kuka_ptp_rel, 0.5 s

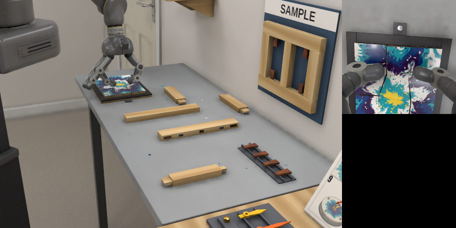R joints -42 66 -44 100 -120 -53 30, 559 31 863, -14 -20 -97, -78 62 -1, 41, tips 0 -33 158, 30 124 157, 0 31 160, -30 125 157. Torso joints 888. Base. Camera -577 -792 1355, 80 44 -40, 48 -88 0

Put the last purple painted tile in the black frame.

PTP_REL {A1 -0.91, A2 -2.09, A3 -1.38, A4 1.00, A5 -0.73, A6 -1.60, A7 0.71}
SET_index({index_x 0.0, index_y -1.3, index_z -0.2})
